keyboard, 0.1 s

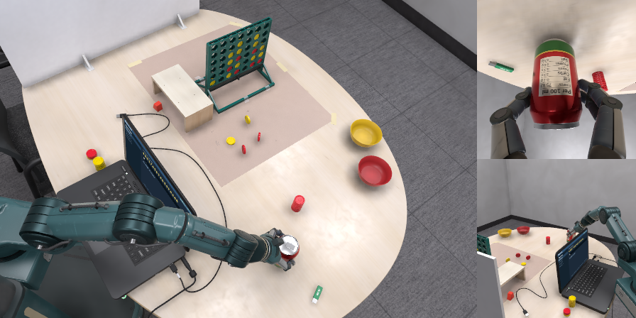R 218 997 345, 61 74 26, -39 0 92, 60, tips 0 -39 122, 10 35 123, -10 35 123. Camera 1079, 8 84 53, 100 -9 0

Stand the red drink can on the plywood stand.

> r11 w1 x15
